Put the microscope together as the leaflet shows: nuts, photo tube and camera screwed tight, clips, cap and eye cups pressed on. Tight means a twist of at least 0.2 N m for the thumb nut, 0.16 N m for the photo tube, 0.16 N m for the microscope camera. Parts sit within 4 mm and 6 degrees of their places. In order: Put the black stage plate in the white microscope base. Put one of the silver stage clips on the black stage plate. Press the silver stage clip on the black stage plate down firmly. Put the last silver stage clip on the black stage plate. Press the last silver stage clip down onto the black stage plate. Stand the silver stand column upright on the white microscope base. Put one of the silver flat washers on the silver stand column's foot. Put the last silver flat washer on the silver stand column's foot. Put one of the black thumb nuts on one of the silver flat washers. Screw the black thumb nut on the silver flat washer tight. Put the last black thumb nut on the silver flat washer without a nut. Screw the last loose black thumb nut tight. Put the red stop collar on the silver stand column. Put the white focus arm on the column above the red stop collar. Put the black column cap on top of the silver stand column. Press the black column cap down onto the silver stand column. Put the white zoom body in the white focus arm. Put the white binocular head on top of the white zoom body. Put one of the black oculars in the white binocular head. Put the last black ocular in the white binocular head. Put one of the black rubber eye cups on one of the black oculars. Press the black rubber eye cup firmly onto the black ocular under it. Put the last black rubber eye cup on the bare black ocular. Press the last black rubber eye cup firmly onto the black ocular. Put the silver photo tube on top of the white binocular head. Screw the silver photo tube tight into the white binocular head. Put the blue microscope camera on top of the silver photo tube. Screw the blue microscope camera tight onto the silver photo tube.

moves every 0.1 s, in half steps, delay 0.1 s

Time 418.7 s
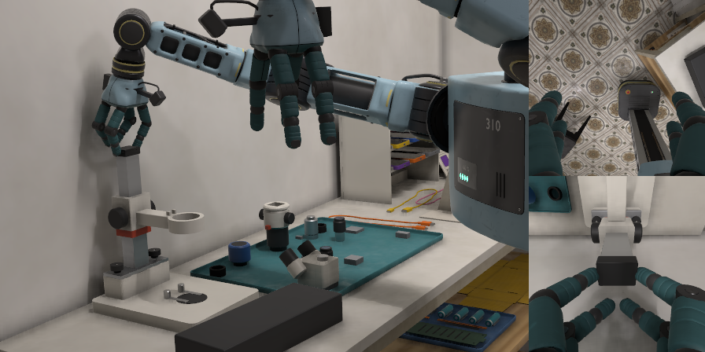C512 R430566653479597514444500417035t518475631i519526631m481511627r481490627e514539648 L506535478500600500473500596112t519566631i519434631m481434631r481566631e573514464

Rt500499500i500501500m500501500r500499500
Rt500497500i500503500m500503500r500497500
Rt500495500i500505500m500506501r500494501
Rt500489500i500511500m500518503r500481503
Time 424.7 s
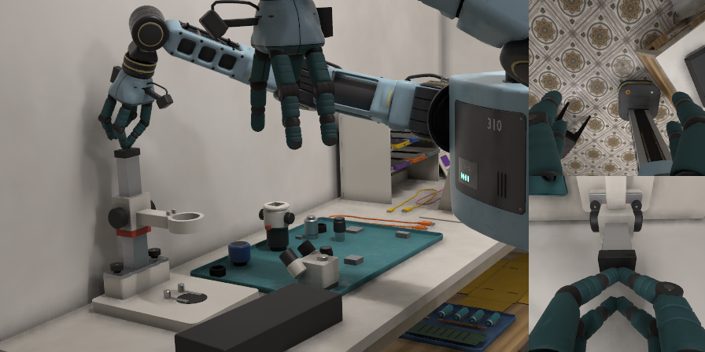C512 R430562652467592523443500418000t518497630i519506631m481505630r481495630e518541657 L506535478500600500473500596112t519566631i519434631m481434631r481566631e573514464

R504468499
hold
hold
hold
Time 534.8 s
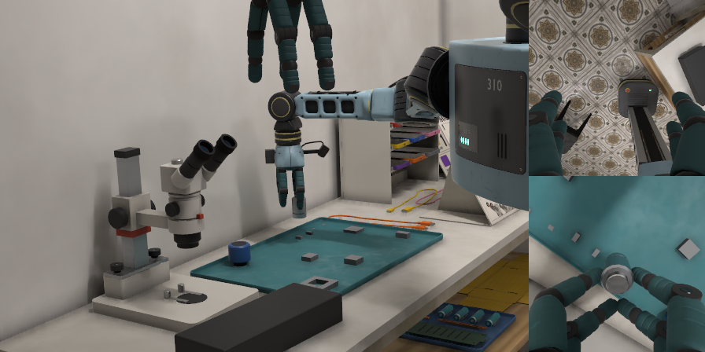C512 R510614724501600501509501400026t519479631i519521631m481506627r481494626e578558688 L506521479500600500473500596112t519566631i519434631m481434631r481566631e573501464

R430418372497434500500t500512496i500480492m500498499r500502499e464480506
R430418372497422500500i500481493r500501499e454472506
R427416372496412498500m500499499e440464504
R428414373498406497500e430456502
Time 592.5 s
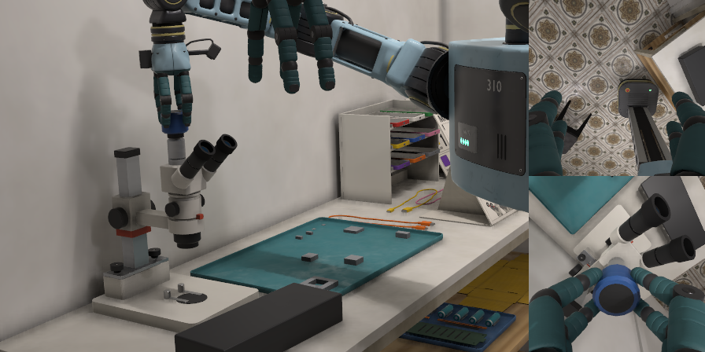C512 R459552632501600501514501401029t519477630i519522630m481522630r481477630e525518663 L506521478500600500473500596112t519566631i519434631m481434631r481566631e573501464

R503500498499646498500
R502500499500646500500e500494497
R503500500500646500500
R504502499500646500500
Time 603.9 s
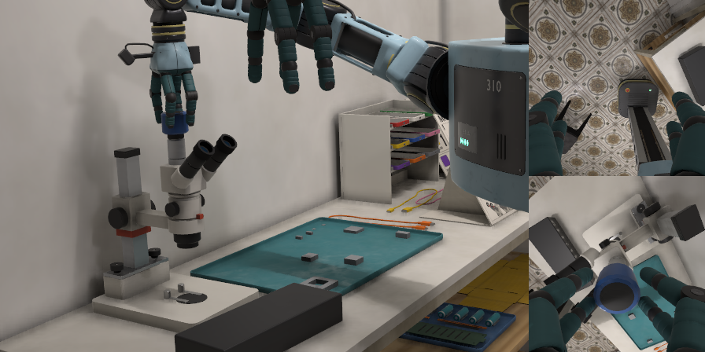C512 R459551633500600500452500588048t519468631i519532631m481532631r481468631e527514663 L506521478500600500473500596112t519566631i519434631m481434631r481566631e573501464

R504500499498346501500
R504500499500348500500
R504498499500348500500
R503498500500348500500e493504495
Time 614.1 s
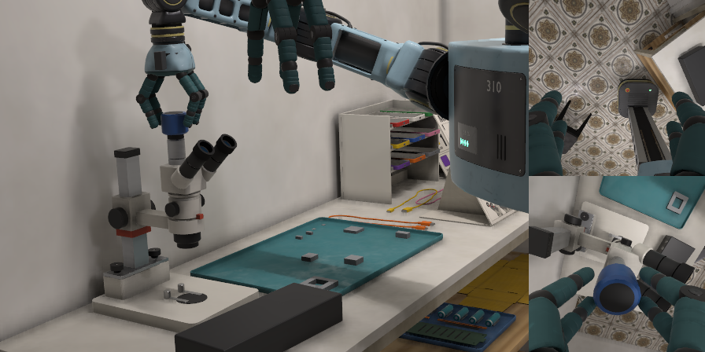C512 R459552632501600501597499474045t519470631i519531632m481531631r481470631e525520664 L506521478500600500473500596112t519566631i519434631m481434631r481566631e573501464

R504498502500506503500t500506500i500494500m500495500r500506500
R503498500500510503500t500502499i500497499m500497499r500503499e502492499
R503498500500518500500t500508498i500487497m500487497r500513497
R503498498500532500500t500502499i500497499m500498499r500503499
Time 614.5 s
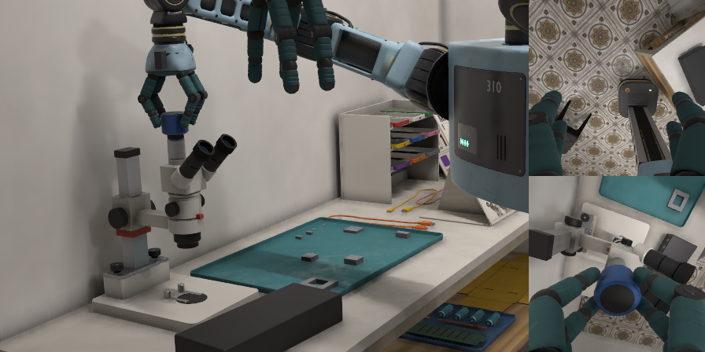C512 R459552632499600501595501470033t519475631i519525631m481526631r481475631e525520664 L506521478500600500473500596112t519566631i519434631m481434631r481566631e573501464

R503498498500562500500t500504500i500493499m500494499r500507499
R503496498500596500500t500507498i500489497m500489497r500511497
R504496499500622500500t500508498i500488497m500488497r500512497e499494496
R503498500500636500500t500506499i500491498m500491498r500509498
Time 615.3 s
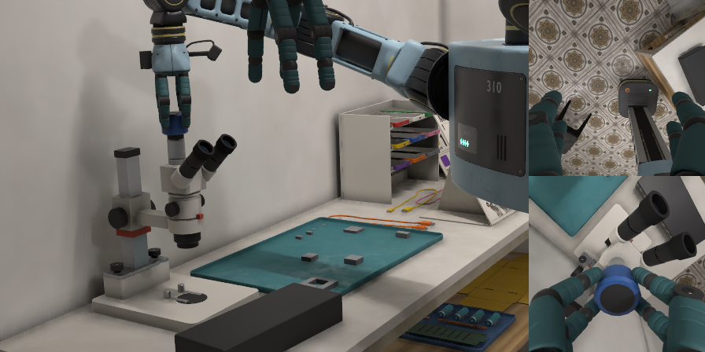C512 R459552632500600501508501400030t519477631i519523631m481525631r481477631e526518664 L506521478500600500473500596112t519566631i519434631m481434631r481566631e573501464

R502498499500640500500i500498500m500498500e501490494
R502498499500640500500m500499500r500502500
R503498500500638500500i500498499m500497499r500503499
R503498500500638500500t500503499i500497499m500496499r500504499
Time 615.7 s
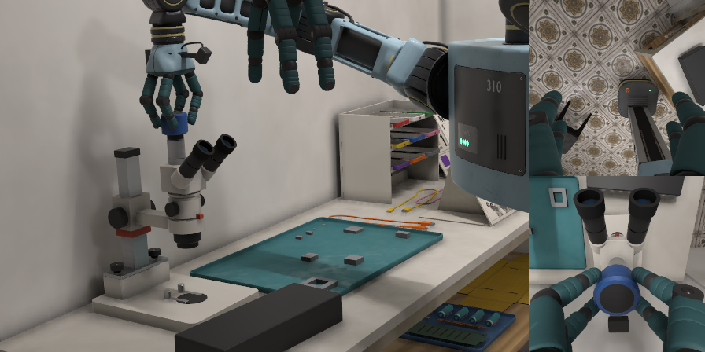C512 R458552632501600500434501425031t518476631i519523631m481525631r481476631e526517663 L506521478500600500473500596112t519566631i519434631m481434631r481566631e573501464

R503500500500640500500e500494497
R503500500500640500500i500496499m500496499r500505499
R503500500500640500500t500503499i500495499m500495499r500506499
R501500502500636500500m500494499
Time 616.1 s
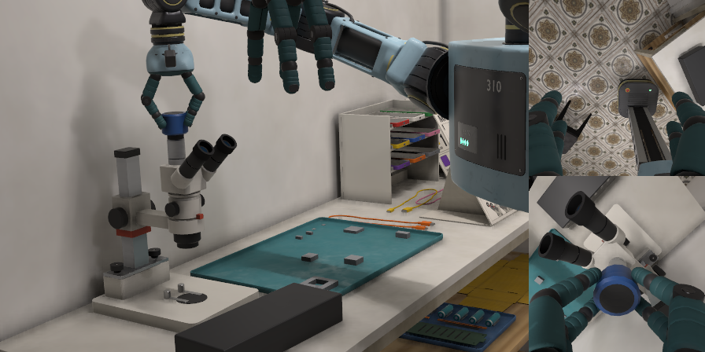C512 R458552632501600500400501496030t519477631i519523631m481525631r481477631e526516663 L506521478500600500473500596112t519566631i519434631m481434631r481566631e573501464

R501500502501604502500i500496499m500496499r500504499e500494497
R503500500501562502500r500503499
Rr500504499
Rt500505499i500493498m500496499r500505499
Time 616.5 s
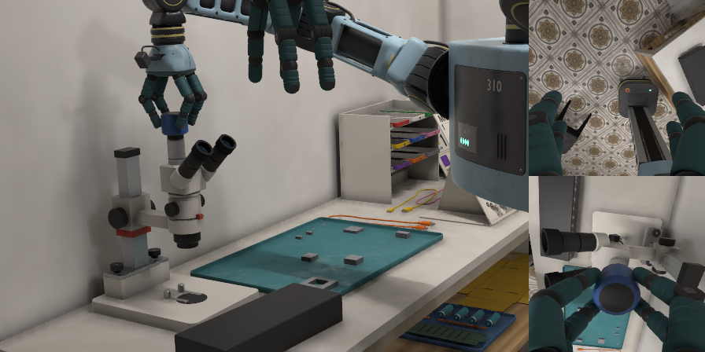C512 R458552633500600500413500548031t519476631i519524631m481523630r481477631e526515663 L506521478500600500473500596112t519566631i519434631m481434631r481566631e573501464

Rt500506499i500490498m500493499r500508498
Rt500506499r500509498
R503498500500506500500i500491498r500508498
R503498500500520500500t500504499i500493498m500496499r500507498
R503500500500540500500t500503499i500494498m500497499r500505499
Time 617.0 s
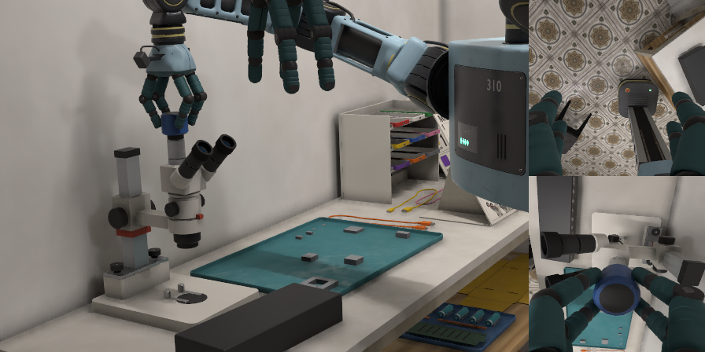C512 R458552633500600500414500550030t519477631i519523631m481523631r481477631e527515663 L506521478500600500473500596112t519566631i519434631m481434631r481566631e573501464

R503500500500558500500i500496498m500498499r500503499
R503498500500568500500t500502499i500497499
R503498500498574501500t500504499i500496499m500495499r500504499e503492498
R503498500498568501500t500505499i500493498m500493498r500507498
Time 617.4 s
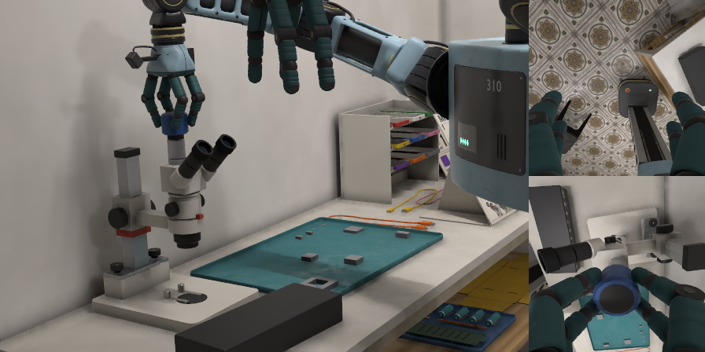C512 R459552633500600500431500572030t519477630i519523631m481524631r481477631e527515663 L506521478500600500473500596112t519566631i519434631m481434631r481566631e573501464

R503498500500546500500i500491498m500492498r500509498
Ri500493498m500494498r500507498
Rt500506499i500493498m500493498r500507498
Ri500493498m500492498r500508498
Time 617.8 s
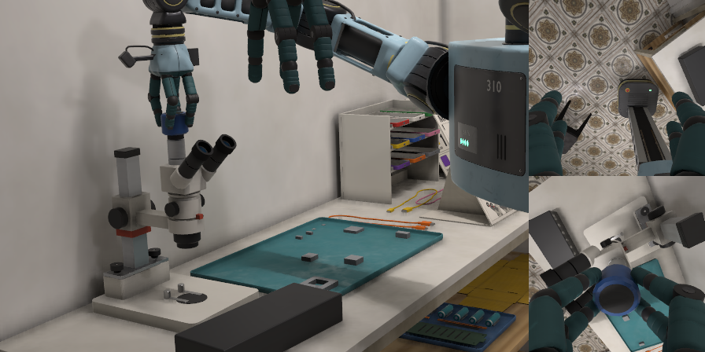C512 R459552633500600499455501589029t519477630i519522630m481524631r481478631e527514663 L506521478500600500473500596112t519566631i519434631m481434631r481566631e573501464

hold
Ri500492498
Rt499510497i500485496m500485496r500515496
Rt499514495i500479492m500479492r500521492
R503498500500510500500
R504498499500522500500t500514495r500521492
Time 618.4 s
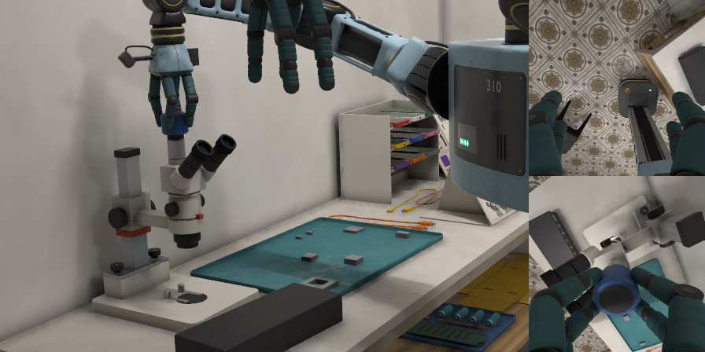C512 R459552633500600499455501589027t519478630i519521630m481523630r481478631e527514663 L506521478500600500473500596112t519566631i519434631m481434631r481566631e573501464

R504496499500530500500m500480493
R504496499501534502500
R504496499501528502500
hold
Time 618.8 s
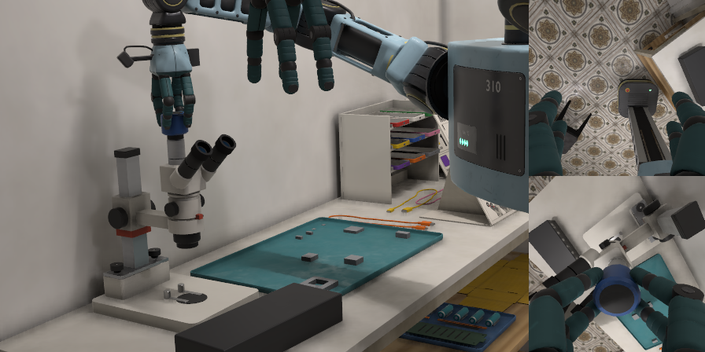C512 R459553633500600500467500595026t519479630i519521630m481522630r481479630e527514663 L506521478500600500473500596112t519566631i519434631m481434631r481566631e573501464

hold
hold
hold
R503496500500502500500
R503496500500494500500
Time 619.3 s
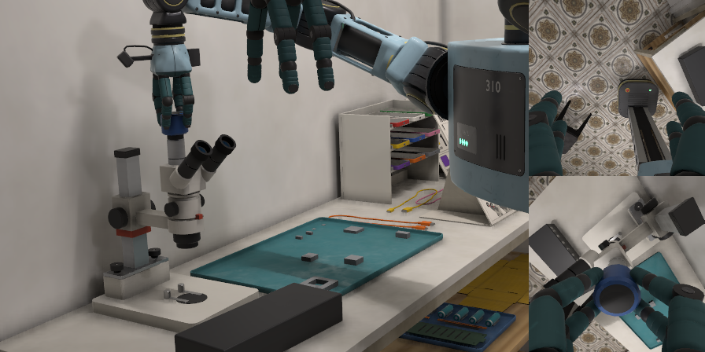C512 R459552633500600500470500595026t519479630i519521630m481522630r481479630e527514663 L506521478500600500473500596112t519566631i519434631m481434631r481566631e573501464

R503498500500488500500
R503498500500486500500
hold
hold
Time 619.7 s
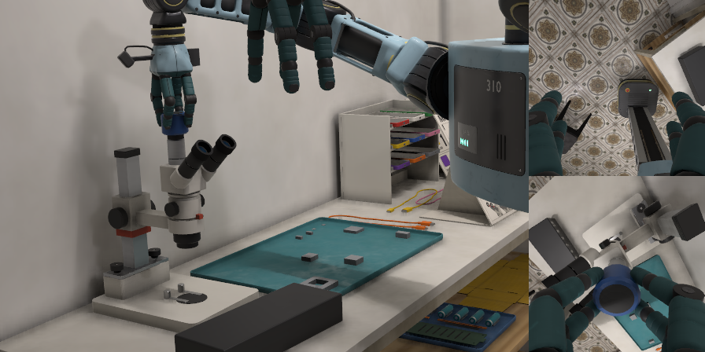C512 R459553633500600500462500593026t520479630i519522630m481522630r481478630e527515663 L506521478500600500473500596112t519566631i519434631m481434631r481566631e573501464

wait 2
Rt499509498i500484495m500486496r500516495
Rt500503500i500495499m500495499r500506499
Rt500499500i500501500m500501500r500499500
Rt500497500i500503500m500503500r500497500
Rt500495500i500505500m500505500r500495500
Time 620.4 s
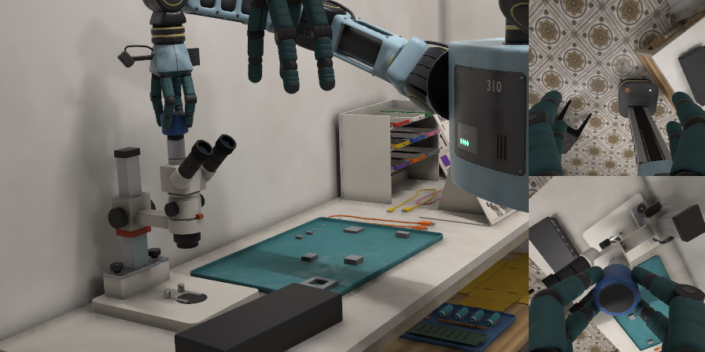C512 R459552633500600500462500592029t520478630i519523631m481523630r481477631e527515663 L506521478500600500473500596112t519566631i519434631m481434631r481566631e573501464

Rt499489500i500511500m500511500r500489500
Rt499488501i500511500m500511500r500489500
Rt499493501i500507500m500507500r500493500
Rr500498500
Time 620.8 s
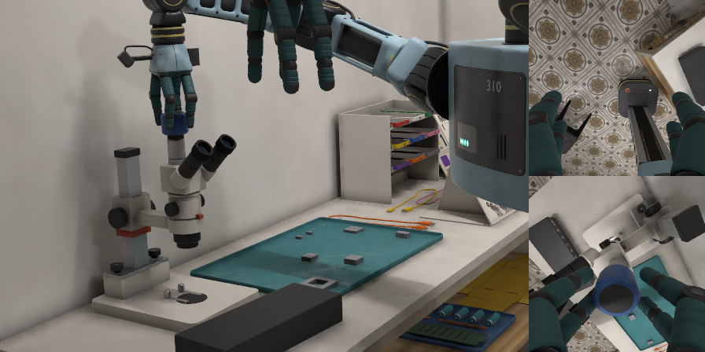C512 R459552633500600500462500592051t519466631i519533631m481533631r481467631e527515663 L506521478500600500473500596112t519566631i519434631m481434631r481566631e573501464

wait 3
Rt499511500i500489500m500489500r500511500
Rt499507499i500489499m500489499r500511499
Rt500504500i500497500m500497500r500504500
Rt500504500i500496500m500496500r500504500
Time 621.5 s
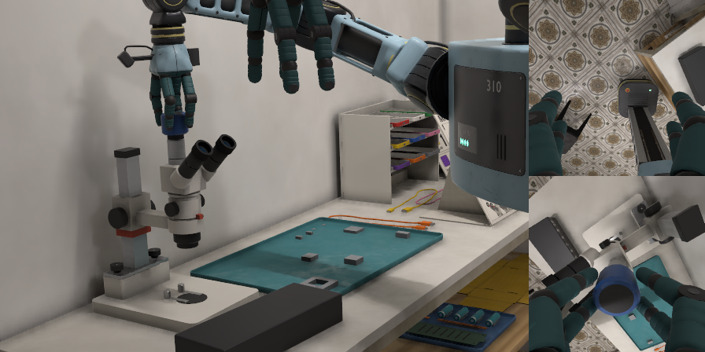C512 R459552633500600500462500592037t518473631i519526631m481526630r481474631e527515663 L506521478500600500473500596112t519566631i519434631m481434631r481566631e573501464

Rt500510498i500487497m500487497r500513497
Rt500519493i500472490m500472490r500528489
Rt500520492i500470487m500470487r500531486
Rt500512496i500482494m500481494r500520493
Rt500505499i500490497m500490497r500511497
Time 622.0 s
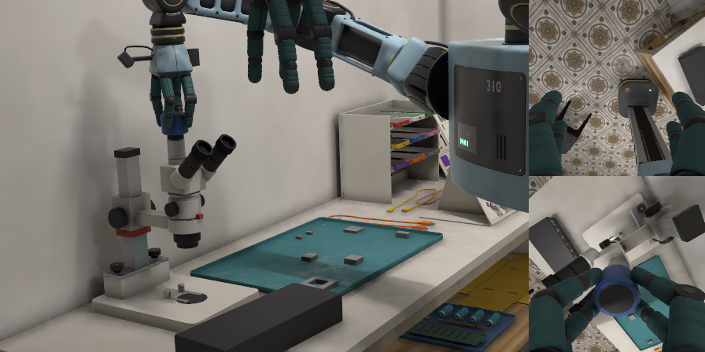C512 R459553633500600500462500592028t519478630i519522630m481522630r481477630e527515663 L506521478500600500473500596112t519566631i519434631m481434631r481566631e573501464

Rt499504500i500492498m500492498r500509498
R503498500498496501500t499504499i500493498m500492498r500509498
R503498500498488501500t499504499i500494498m500493498r500508498
R503498500500486500500t500503499i500495499m500494499r500507498
R502498499500488500500m500495499
hold
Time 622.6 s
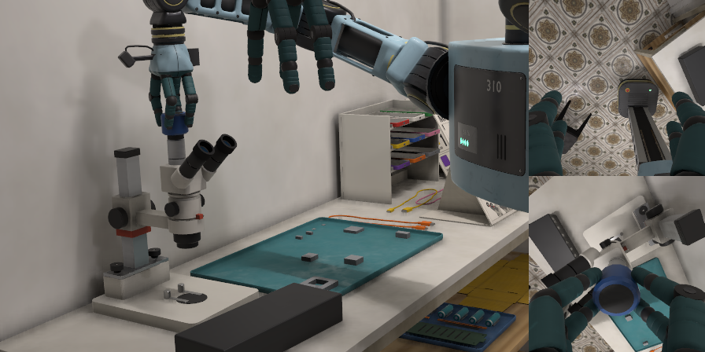C512 R459552633500600499457501590030t519477630i519523630m481523630r481476631e527515664 L506521478500600500473500596112t519566631i519434631m481434631r481566631e573501464

hold
hold
Rt499502500i500496499m500496499r500506499
Rt500501500i500499500m500499500r500502500
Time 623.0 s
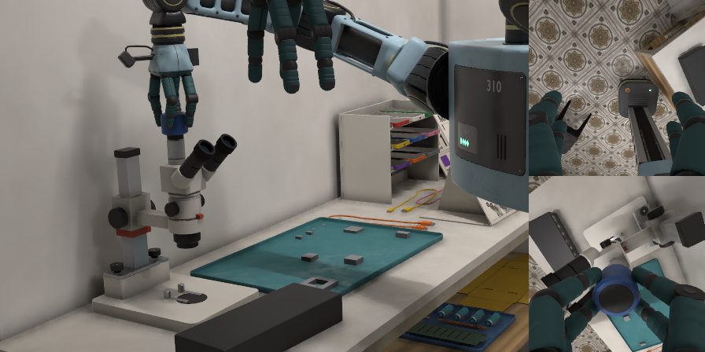C512 R458552633500600499455501589030t519477630i519523630m481523630r481476631e527515663 L506521478500600500473500596112t519566631i519434631m481434631r481566631e573501464

Rt500499500i500501500m500501500r500499500
Rt500497500i500503500m500503500r500497500
Rt500495500i500505500m500505500r500495500
Rt500490500i500511500m500510500r500490500
R504498499t499491500i500508500
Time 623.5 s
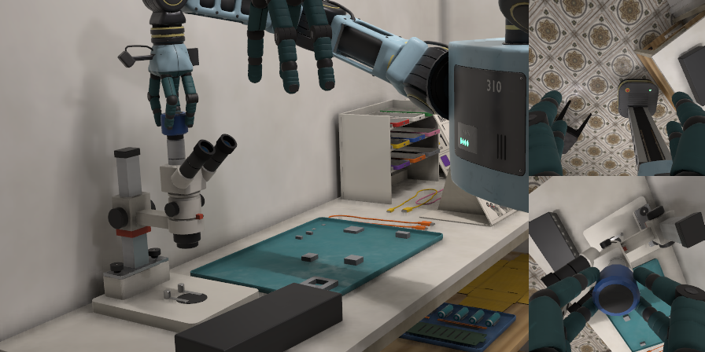C512 R458552633500600499455501589036t519474631i519526631m481526630r481473631e527515663 L506521478500600500473500596112t519566631i519434631m481434631r481566631e573501464

Rt499495500r500495500
hold
hold
hold
hold
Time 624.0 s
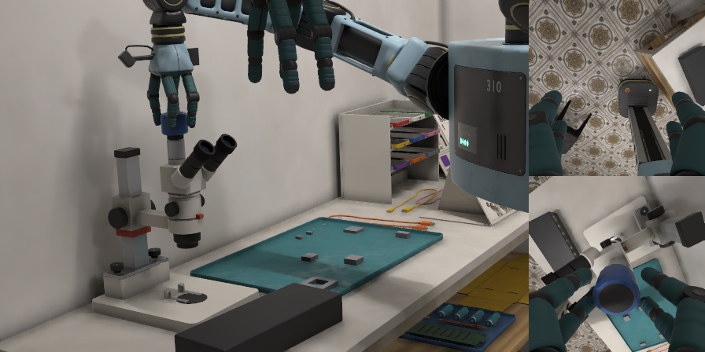C512 R459552633500600499455501589051t518466631i519533631m481534630r481466631e527515663 L506521478500600500473500596112t519566631i519434631m481434631r481566631e573501464

R503480500t500493500i500508500m500507500r500493500
R504462499
R504446499
R504442499
R507444505
